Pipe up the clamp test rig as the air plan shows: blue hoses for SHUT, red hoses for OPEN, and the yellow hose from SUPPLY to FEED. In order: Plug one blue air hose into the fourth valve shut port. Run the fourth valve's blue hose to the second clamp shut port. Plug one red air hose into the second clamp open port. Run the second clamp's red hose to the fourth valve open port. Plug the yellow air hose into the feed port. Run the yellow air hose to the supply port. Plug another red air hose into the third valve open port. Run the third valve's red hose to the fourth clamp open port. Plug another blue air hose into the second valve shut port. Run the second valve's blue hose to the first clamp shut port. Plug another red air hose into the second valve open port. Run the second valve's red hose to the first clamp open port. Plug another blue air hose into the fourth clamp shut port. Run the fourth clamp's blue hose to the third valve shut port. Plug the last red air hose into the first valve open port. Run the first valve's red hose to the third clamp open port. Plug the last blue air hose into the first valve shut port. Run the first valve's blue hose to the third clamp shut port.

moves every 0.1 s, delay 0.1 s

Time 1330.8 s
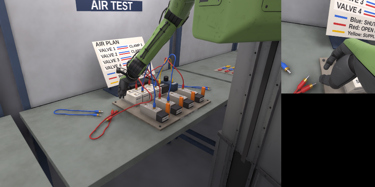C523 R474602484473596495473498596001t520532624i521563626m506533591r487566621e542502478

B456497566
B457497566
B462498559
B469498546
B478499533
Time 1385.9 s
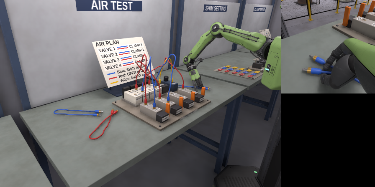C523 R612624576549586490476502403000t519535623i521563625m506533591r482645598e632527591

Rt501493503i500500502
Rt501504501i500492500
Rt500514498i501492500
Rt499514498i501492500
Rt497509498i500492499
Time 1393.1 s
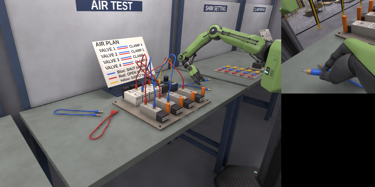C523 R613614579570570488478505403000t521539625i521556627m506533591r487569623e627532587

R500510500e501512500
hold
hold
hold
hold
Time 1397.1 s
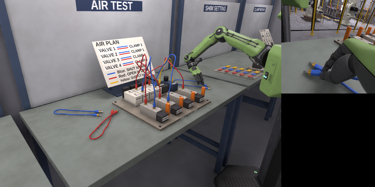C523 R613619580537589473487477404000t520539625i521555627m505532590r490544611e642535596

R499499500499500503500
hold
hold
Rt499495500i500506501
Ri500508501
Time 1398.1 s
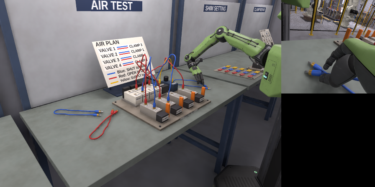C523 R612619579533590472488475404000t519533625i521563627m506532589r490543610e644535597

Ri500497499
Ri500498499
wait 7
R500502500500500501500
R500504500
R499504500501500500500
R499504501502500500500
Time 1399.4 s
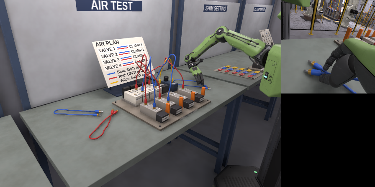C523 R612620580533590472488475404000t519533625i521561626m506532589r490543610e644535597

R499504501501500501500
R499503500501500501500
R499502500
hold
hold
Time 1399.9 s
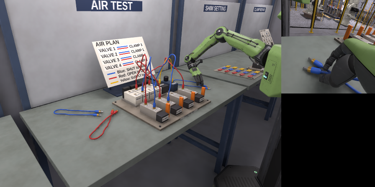C523 R612622580532591474489477403000t519533625i521561626m506532589r490543610e643535597

hold
hold
Rt501509499i500493500
Ri500491498
Ri500492498
hold
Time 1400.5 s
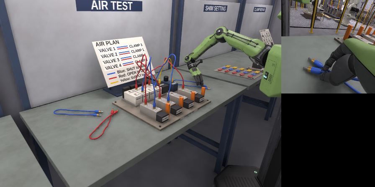C523 R612622580532591474489477403000t520538625i521557626m506532589r490543610e643535597

hold
hold
hold
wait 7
R500498500
R500492500e500493500
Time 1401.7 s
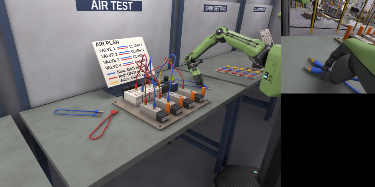C523 R612622580532591474489477403000t520539625i522557626m506532589r490543610e643535597

R500483500e500484500
R500478499e500478500
R501478499e500478500
R501482500e500482500
R500490500
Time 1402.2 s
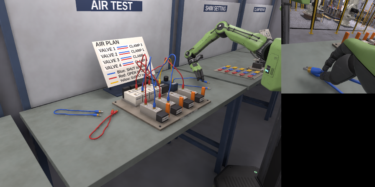C523 R612612580532591474489477403000t520539625i522557626m506532589r490543610e643527597

hold
hold
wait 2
Rt500506498i499492497
hold
hold
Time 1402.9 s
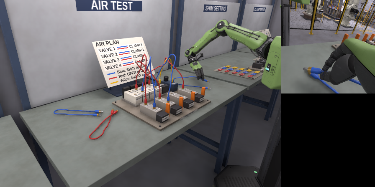C523 R612611580532591474489477403000t520539625i521557626m506532590r490543610e643525597

hold
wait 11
R500498500
R500494500e500493500
R500487500e500486500
R501480499e500481500
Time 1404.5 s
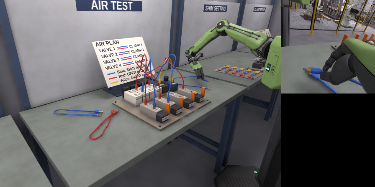C523 R612610580532591474489477403000t520539625i521557626m506532589r490543610e643524597

R501475499e501478500
R501472500e501476500
R500474500e501477500
R501478500e500478500
R501478499e500479500
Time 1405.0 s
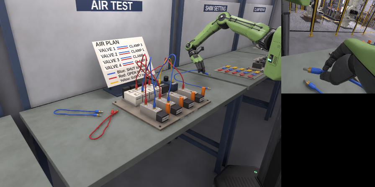C523 R612597580532591473489476404000t520539625i521557626m506532589r490543610e643511597

R501477500e500478500
R501476500e500478500
R501477500e500478500
R501478499e500478500
R501481499e499479500
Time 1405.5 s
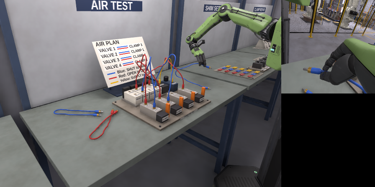C523 R612584580532591473489476404000t520539625i521557626m506532589r490543610e643499597

R501486500e499483500
R500493500
hold
hold
hold
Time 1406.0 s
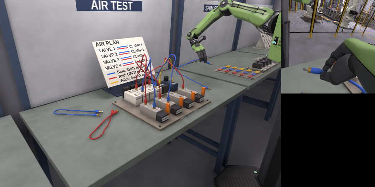C523 R612578580532591474489477403000t520539625i521557626m506532589r490543610e643492597

hold
R498502499502500499500
R495505499505501498500
R491508498507502498500
R490509498508502498500
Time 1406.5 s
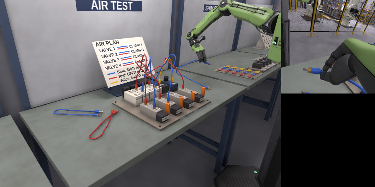C523 R611579580533592477488480403000t520539625i521557626m506532589r490543610e641492596

R490510498508502499500
R490511499508502500500
R491511499508502501500
R491511498507502501500
R491511498507502502500
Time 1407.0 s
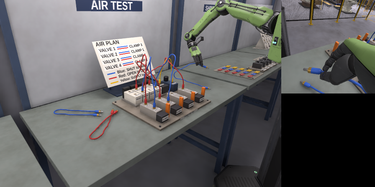C523 R606585580534593490484495401000t520539625i521557626m506532589r490543610e635491592

R492512498506503503500
R494513498505502505500
R496513498505501506500
R497513498504500508500
R498512498503500509500
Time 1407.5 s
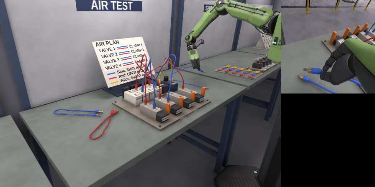C523 R602592579528596499480505402000t520539625i521557626m506532589r490543610e634491591

R500510498502500508500
R501508499501499507500
R501507499501499507500
R501505499501499506500
R501503500
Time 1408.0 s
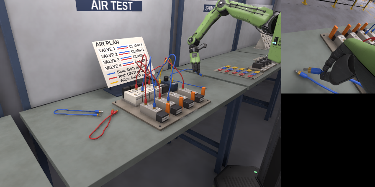C523 R601598578513599502481505402000t520539625i521557626m506532589r490543610e637492594

R500501500500500501500
hold
hold
hold
R500499499
R500496499
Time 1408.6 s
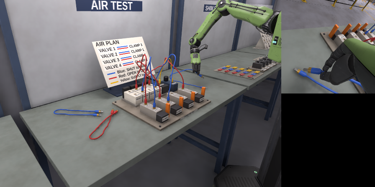C523 R601599579511599503481505402000t520539625i521557626m506532589r490543610e638492594

R500491500e501492500
R500485500e500486500
R500479500e501481500
R500474499e501477500
R501471499e501476500
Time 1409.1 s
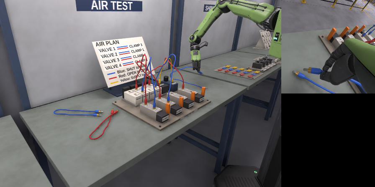C523 R601593578511599503481505402000t520539625i521557626m506532589r490543610e638486594

R501473500e501477500
R501475500e501478500
R502477500e500478500
R502477500e500478500
R502477500e500479500
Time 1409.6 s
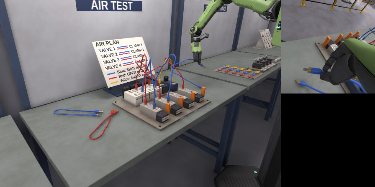C523 R601579578511599501481504402000t520539625i521557626m506532589r490543610e639473594

R501477500e500478500
R501476500e500478500
R501476500e500478500
R501477500e500478500
R502479500e500479500
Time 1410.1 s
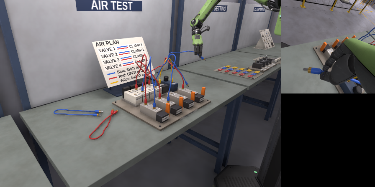C523 R601566578511599502481504402000t520539625i521557626m506532589r490543610e639460594

R502483499e499480500
R501489499
hold
hold
hold
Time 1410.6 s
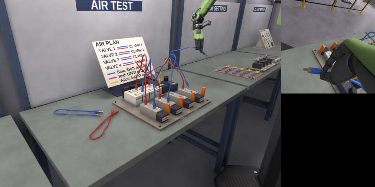C523 R602559578511599503481505402000t520539625i521557626m506532589r490543610e638452594

hold
hold
hold
hold
R501502500500499503500
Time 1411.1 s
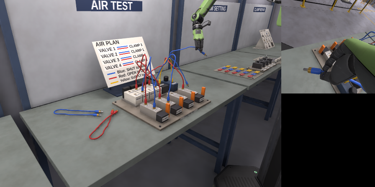C523 R601559578511599503481505402000t520539625i521557626m506532589r490543610e638452594

R502504499500499506500
R503506499500499508500
R504507499500499509500
R504508499500498510500
R504508499500498511500
